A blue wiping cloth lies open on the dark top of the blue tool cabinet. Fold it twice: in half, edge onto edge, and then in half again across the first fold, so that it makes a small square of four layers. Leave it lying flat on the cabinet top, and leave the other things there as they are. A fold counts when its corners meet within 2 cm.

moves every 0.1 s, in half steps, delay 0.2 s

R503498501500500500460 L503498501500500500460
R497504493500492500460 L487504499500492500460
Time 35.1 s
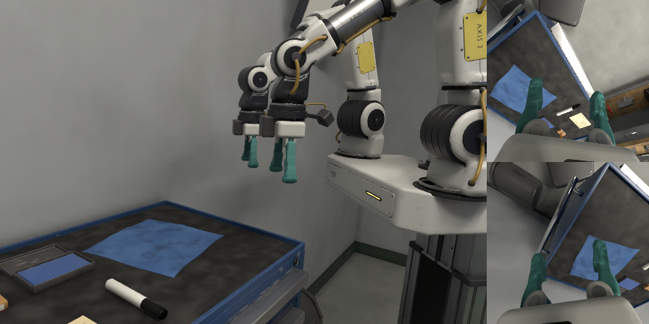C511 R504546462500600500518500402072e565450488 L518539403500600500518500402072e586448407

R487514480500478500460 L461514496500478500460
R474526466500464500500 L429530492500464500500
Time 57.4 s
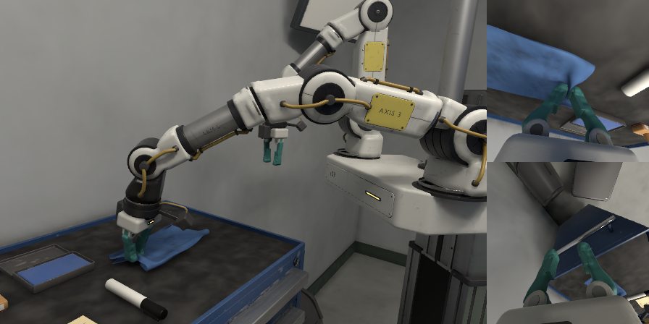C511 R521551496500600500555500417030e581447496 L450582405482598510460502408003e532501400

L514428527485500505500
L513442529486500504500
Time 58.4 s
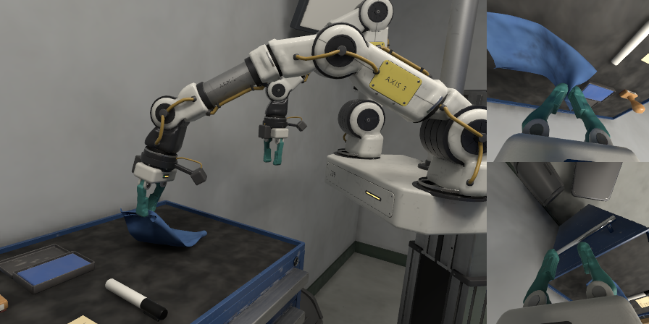C511 R521551496500600500555500417030e581447496 L453564412476597496460487409002e538483408

hold
hold
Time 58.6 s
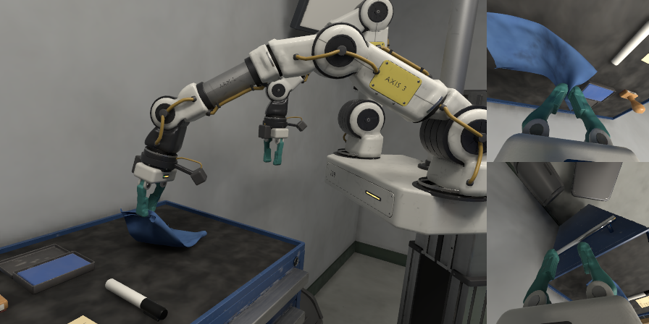C511 R521551496500600500555500417030e581447496 L453564412476597496460487409002e538483408

hold
hold
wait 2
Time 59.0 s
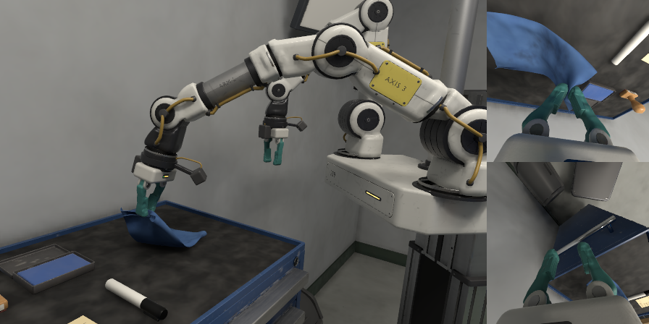C511 R521551496500600500555500417030e581447496 L453564412476597496460487409002e538483408

hold
hold
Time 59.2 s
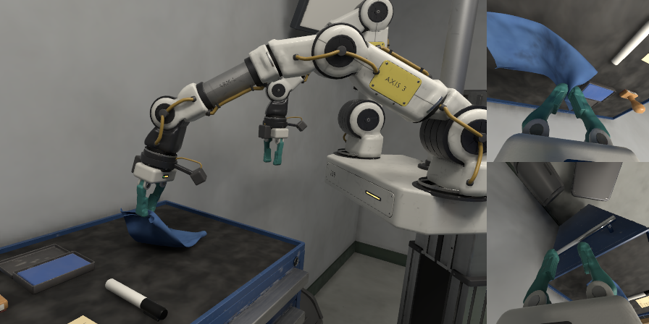C511 R521551496500600500555500417030e581447496 L453564412476597496460487409002e538483408

hold
hold
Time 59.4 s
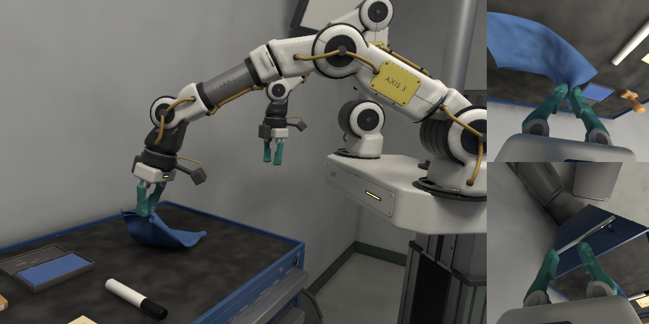C511 R521551496500600500555500417030e581447496 L453564412476597496460487409002e538483408

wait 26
L513504518493498503500
L522508539485498507500
L531516559480496509500
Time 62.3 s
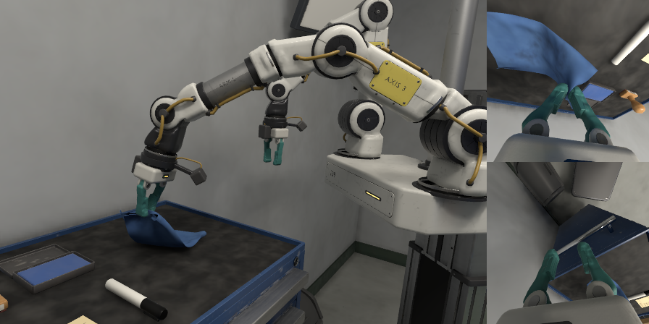C511 R521551496500600500555500417030e581447496 L453564412476597496460487409002e538483408

L533524564476496511500
L534534566474496510500
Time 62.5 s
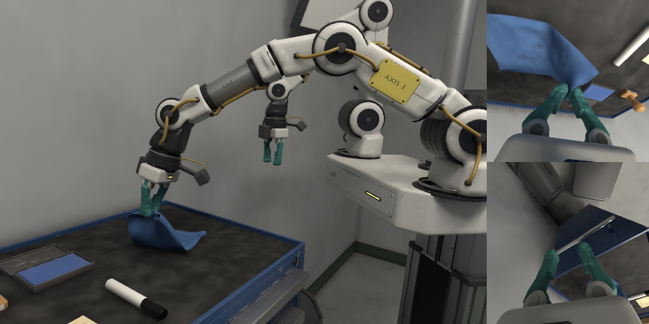C511 R521551496500600500555500417030e581447496 L455565416474596492461482410002e539481412

L532542562474496510500
L532550558474496510500
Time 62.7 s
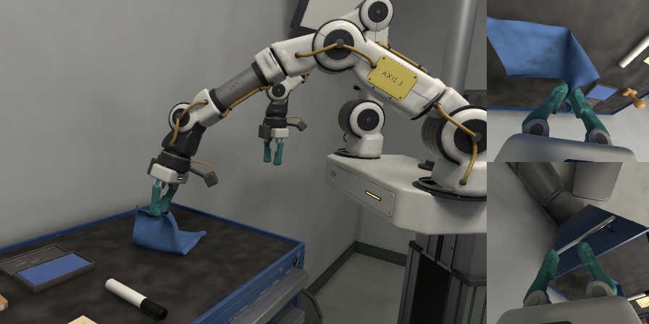C511 R521551496500600500555500417030e581447496 L458567422471594484463474411002e541480419

L530550552474496511500
L522542540480496509500
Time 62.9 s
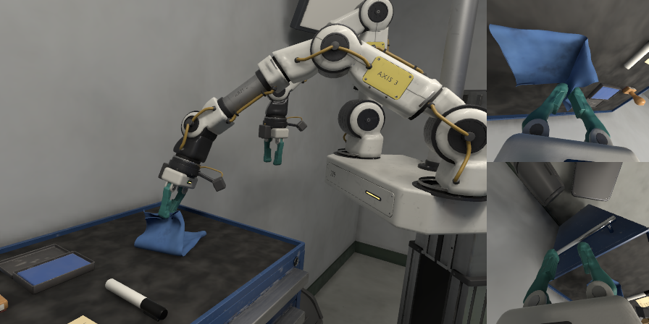C511 R521551496500600500555500417030e581447496 L461571428469592476465465413002e542481427

L516528526485498507500
L509514511
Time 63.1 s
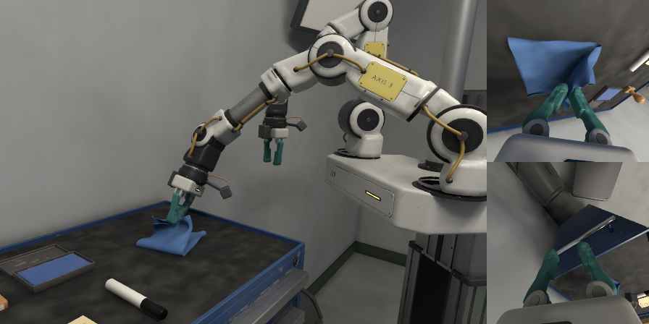C511 R521551496500600500555500417030e581447496 L463577434466588467468457416002e543485436

L505504502496500502500
hold
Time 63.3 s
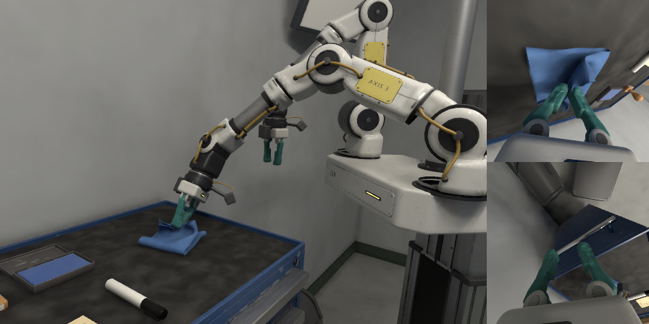C511 R521551496500600500555500417030e581447496 L465580437464585462470451418002e544488440

hold
hold
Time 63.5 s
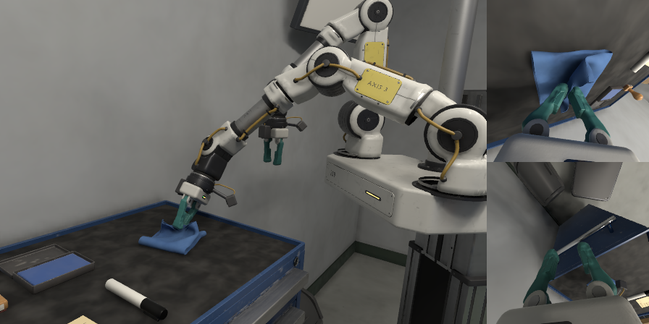C511 R521551496500600500555500417030e581447496 L465581438464585461470450419002e545489441

hold
hold
hold
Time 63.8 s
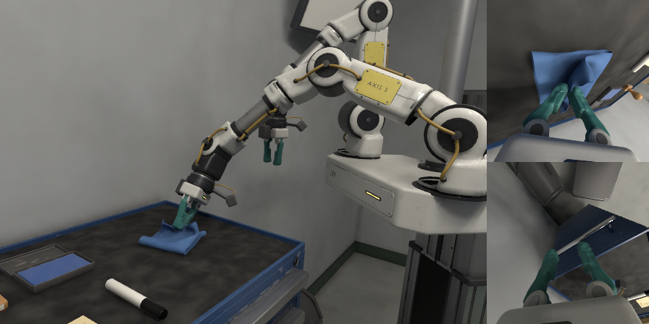C511 R521551496500600500555500417030e581447496 L465581438464585461470450419002e545489442

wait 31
L506502508
L511504519
L511504524
L510502522500500500528
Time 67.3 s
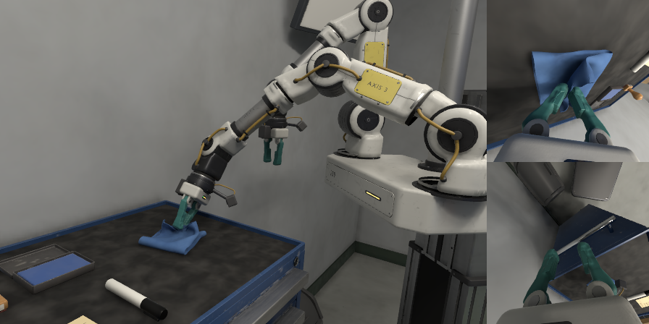C511 R521551496500600500555500417030e581447496 L465581438464585461470450419002e545489442

L508500512
hold
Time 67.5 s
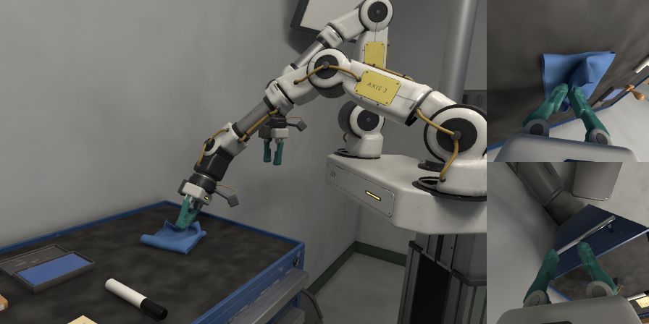C511 R521551496500600500555500417030e581447496 L466582441464585461470450419002e545490443

hold
hold
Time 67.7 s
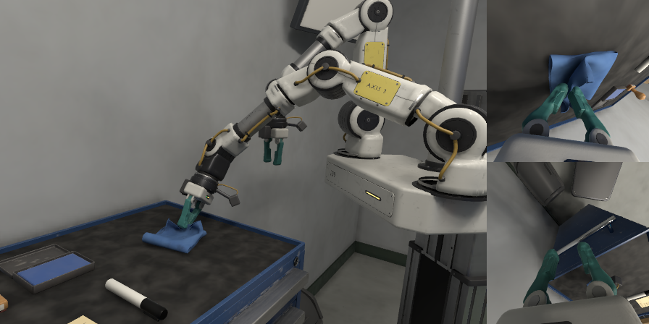C511 R521551496500600500555500417030e581447496 L467582442464585461470450419004e546490444

hold
L503498501503500501500
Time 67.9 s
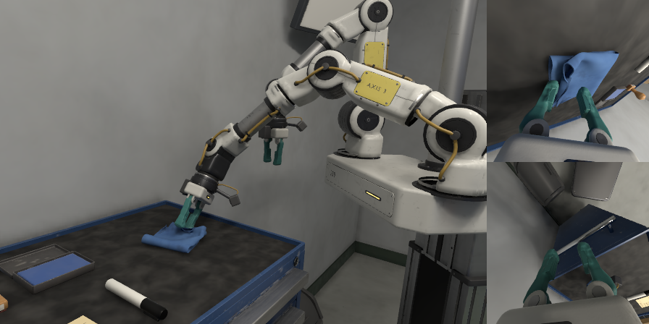C511 R521551496500600500555500417030e581447496 L467582442464585461470450419030e546490444

L501502508512500497500
L503506516523500492500
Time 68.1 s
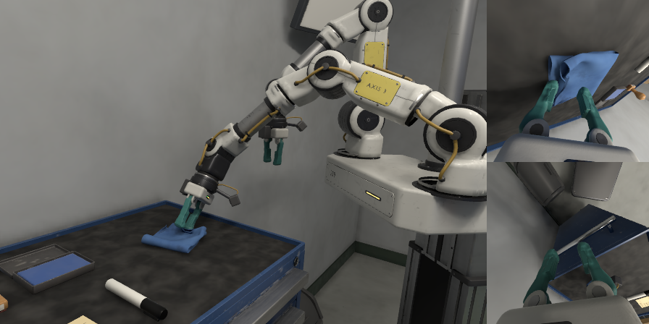C511 R521551496500600500555500417030e581447496 L467582442464585461470450419030e546490444

L496506521530500489500
L490504522534500487500
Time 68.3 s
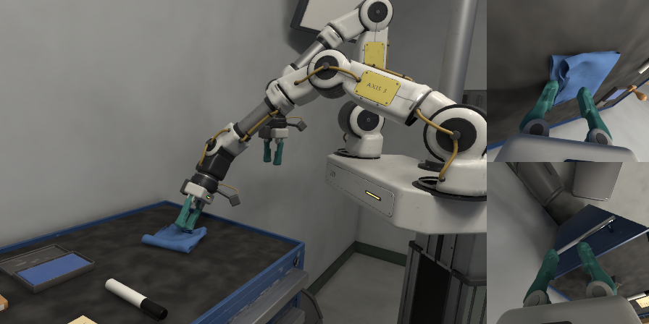C511 R521551496500600500555500417030e581447496 L467582443464585462470451418030e545490443

L486500522534500487500
L483498521534500489500
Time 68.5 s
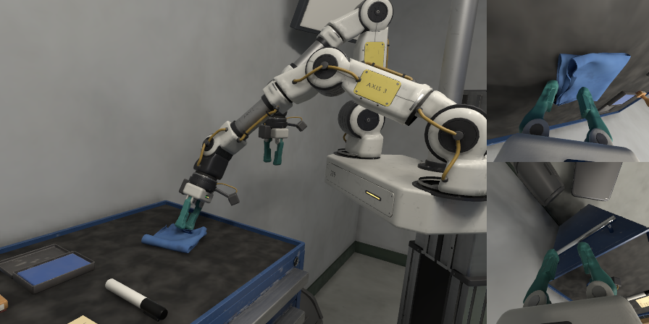C511 R521551496500600500555500417030e581447496 L467583445468590472468462413030e543489439

L482496519533500490500
L484494514528500490500
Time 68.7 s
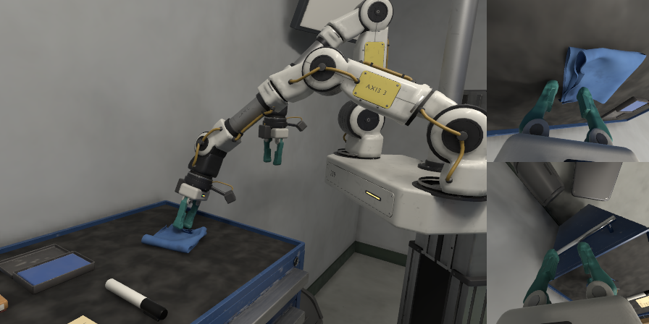C511 R521551496500600500555500417030e581447496 L465583448472594482467473410030e541490435

L491502509519500494500
L498512501
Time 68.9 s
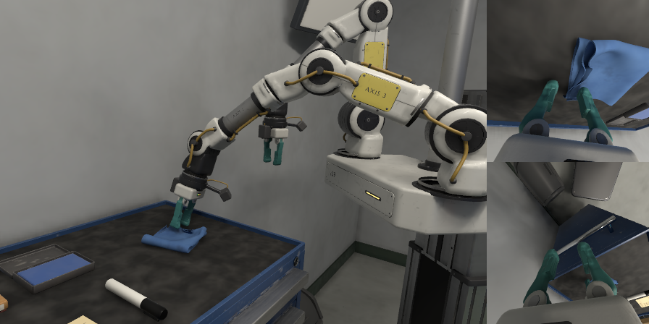C511 R521551496500600500555500417030e581447496 L463583450475597493466484407030e538491430

L502516499
L502510499
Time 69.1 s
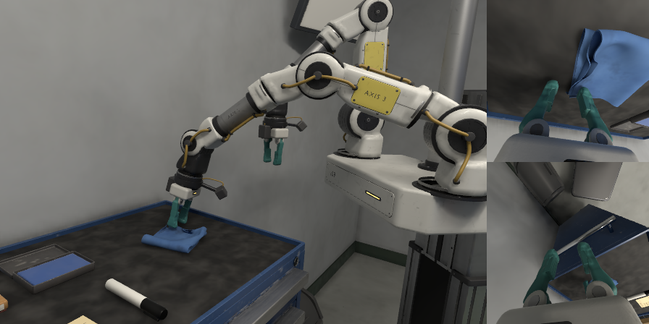C511 R521551496500600500555500417030e581447496 L462583451478598500466492406030e537492427

L502506499
L504502498
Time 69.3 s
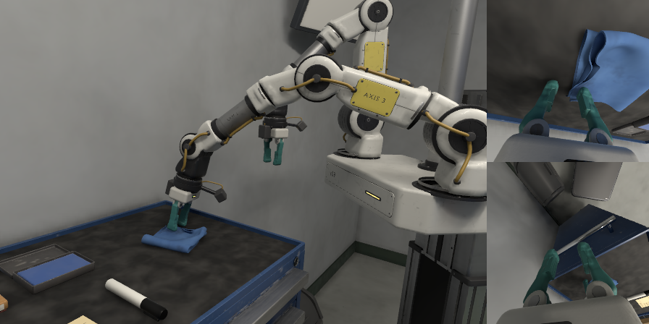C511 R521551496500600500555500417030e581447496 L462585451478598501466493406030e536494427

L505486498
L507468497
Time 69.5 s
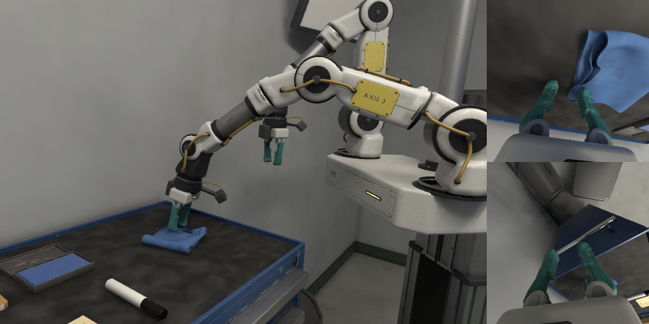C511 R521551496500600500555500417030e581447496 L462585451478598501466493406030e536494427

L519448494
L531440491
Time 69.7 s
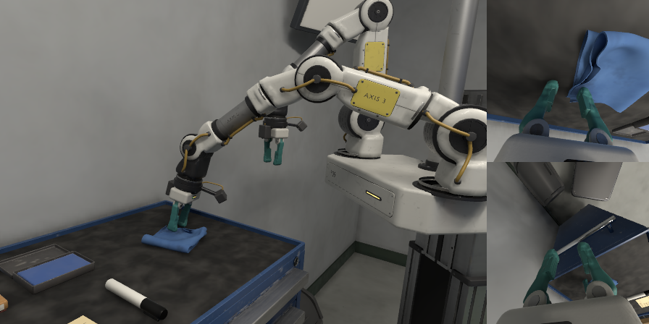C511 R521551496500600500555500417030e581447496 L462585451478598500466493406030e536493427

L527456492
hold
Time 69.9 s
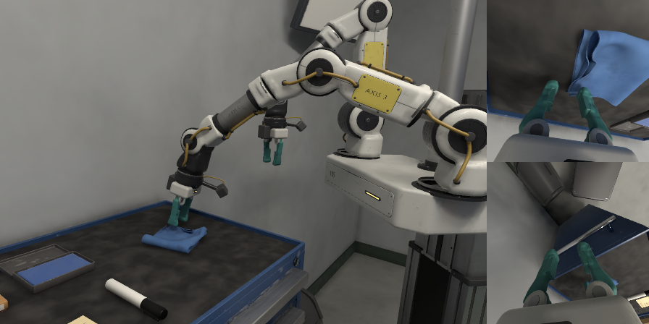C511 R521551496500600500555500417030e581447496 L463580451478598501466493406030e538489426

hold
hold
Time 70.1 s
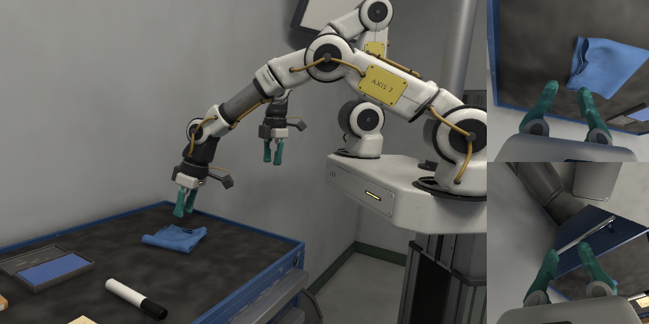C511 R521551496500600500555500417030e581447496 L466575450478597501466493406030e540483425

hold
L516494477499500494500
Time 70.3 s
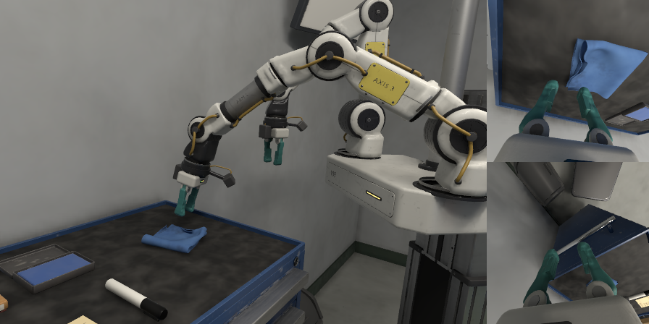C511 R521551496500600500555500417030e581447496 L466575450478598501466493406030e540483425

L532494455500500485500
L542498437499500478500
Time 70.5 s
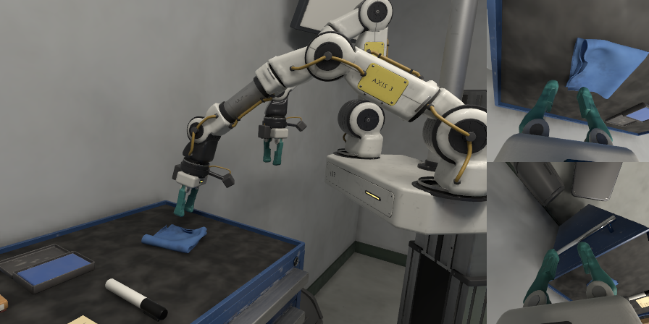C511 R521551496500600500555500417030e581447496 L466575450478598501466493406030e540483425

L545508434500498476500
L537524446500498476500
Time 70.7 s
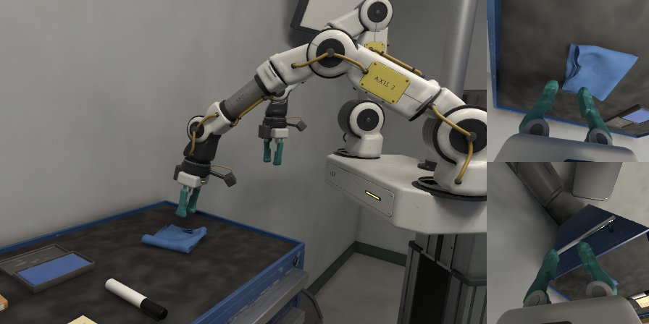C511 R521551496500600500555500417030e581447496 L469574446482598500466494406030e541481423

L529538461499500478500
L517542479499500487500
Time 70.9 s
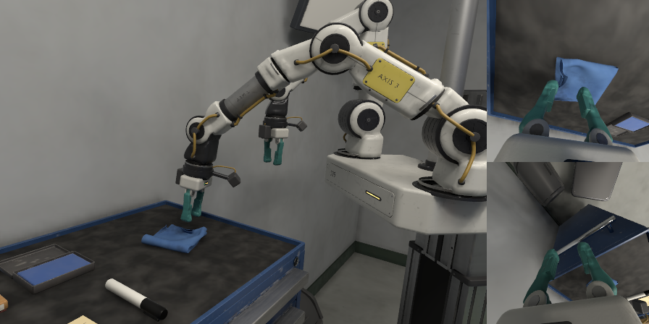C511 R521551496500600500555500417030e581447496 L473575439490600500466497406030e541480419

L507536492
L504526498
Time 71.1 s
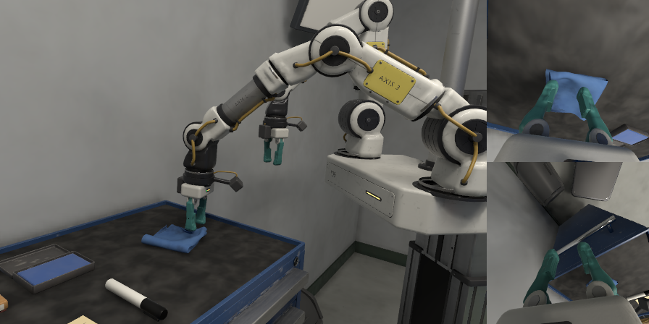C511 R521551496500600500555500417030e581447496 L476579435498600500466500406030e539482417

L504518498
hold
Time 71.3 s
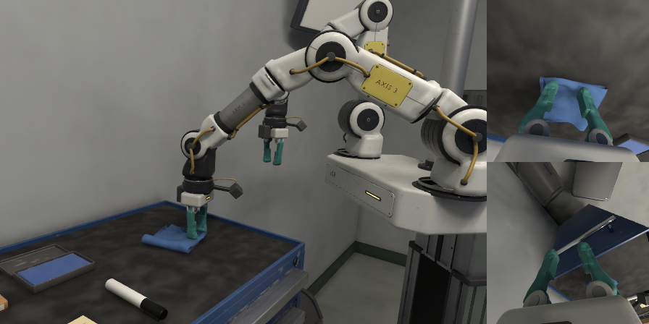C511 R521551496500600500555500417030e581447496 L476583435500600500466500406030e538485417

L502502499
hold
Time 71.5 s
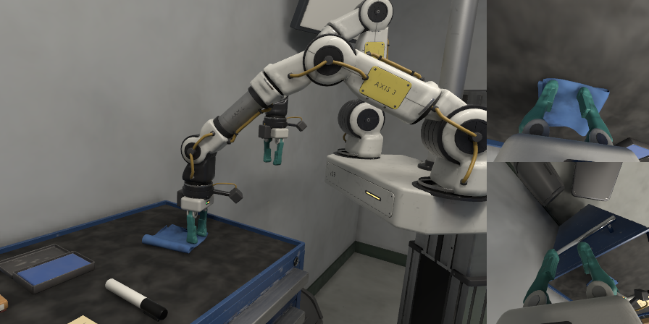C511 R521551496500600500555500417030e581447496 L476585435500600500466500406030e537486417

hold
L505474498
L514446496
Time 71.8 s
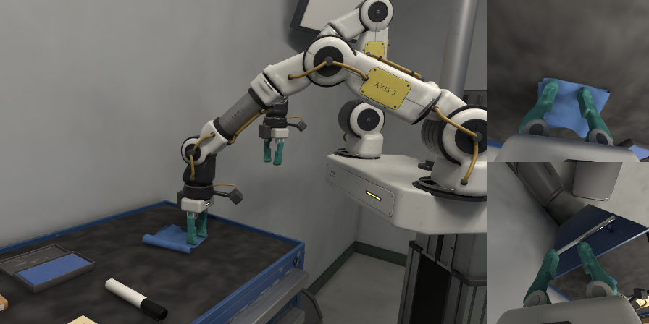C511 R521551496500600500555500417030e581447496 L476585435500600500466500406030e537486417

L530418493
L550408489500500500520
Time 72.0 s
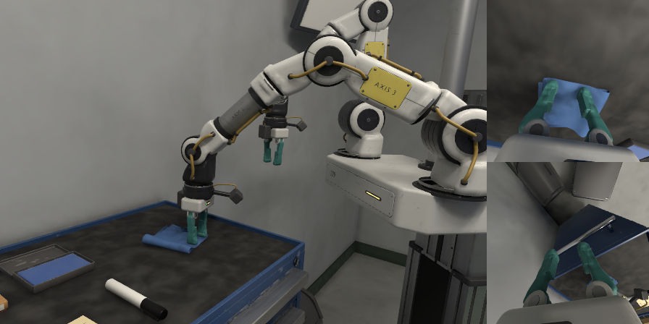C511 R521551496500600500555500417030e581447496 L476584434500600500466500406030e538485417

L568408485
L576418484
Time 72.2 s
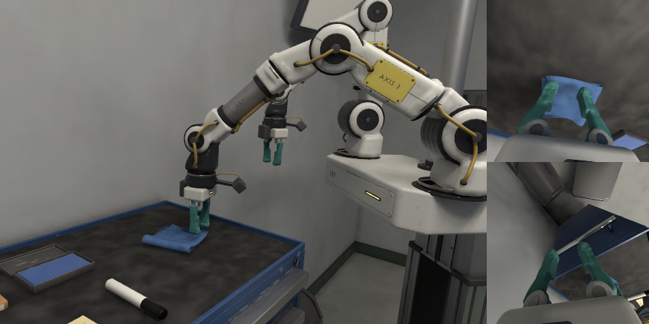C511 R521551496500600500555500417030e581447496 L479576434499600500466500406030e541479416

L570438484
L556458488
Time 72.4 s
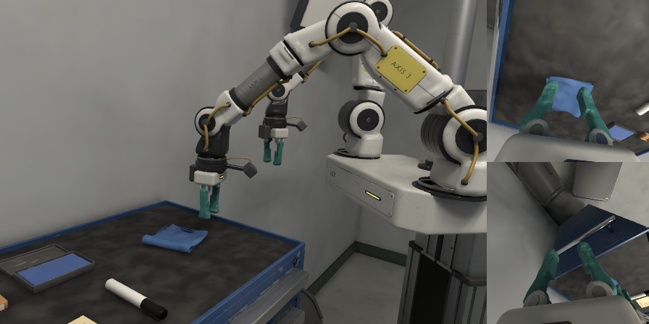C511 R521551496500600500555500417030e581447496 L485567433499600500466500406030e547470415

L534478493
hold
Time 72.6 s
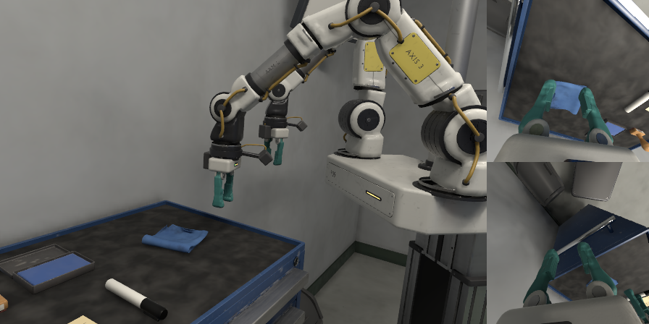C511 R521551496500600500555500417030e581447496 L492561431499600500466500406047e554463413

hold
L502498499
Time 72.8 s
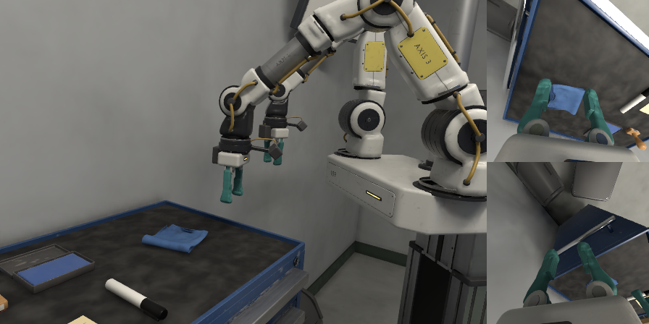C511 R521551496500600500555500417030e581447496 L496558430499600500466500406050e558461413

hold
hold
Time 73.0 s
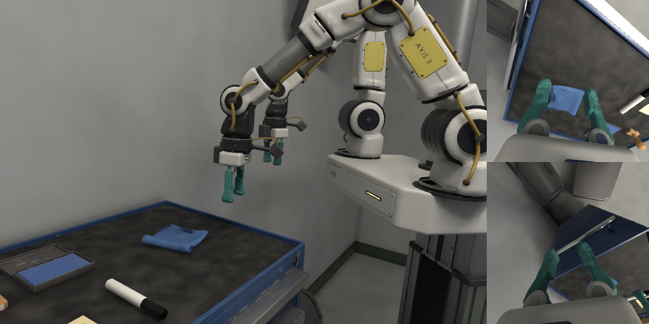C511 R521551496500600500555500417030e581447496 L496558430500600500466500406050e558460413

hold
L502498499
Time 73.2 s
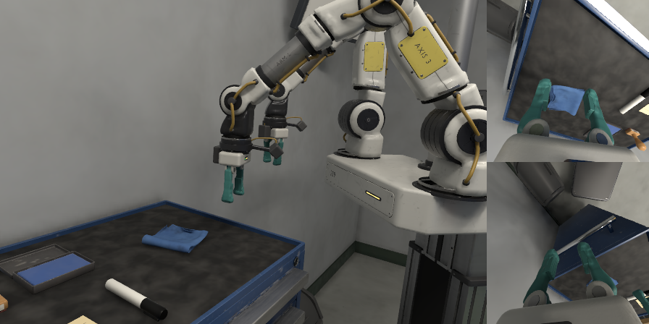C511 R521551496500600500555500417030e581447496 L496558430500600500466500406050e558460413

hold
hold
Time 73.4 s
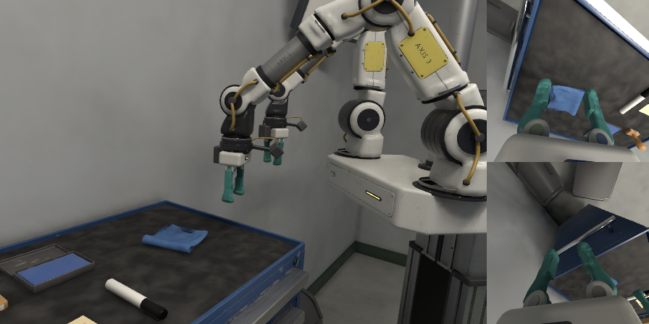C511 R521551496500600500555500417030e581447496 L496558430500600500466500406050e558460413

hold
hold
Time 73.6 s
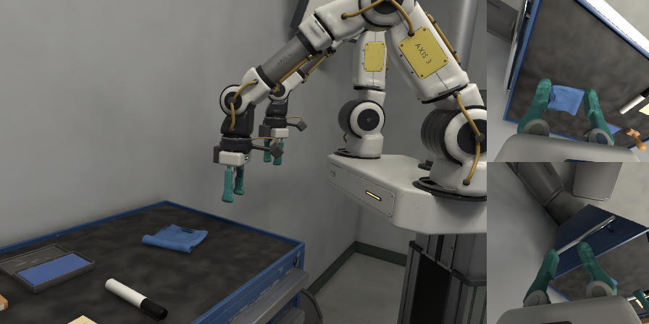C511 R521551496500600500555500417030e581447496 L496558430500600500466500406050e558460413

hold
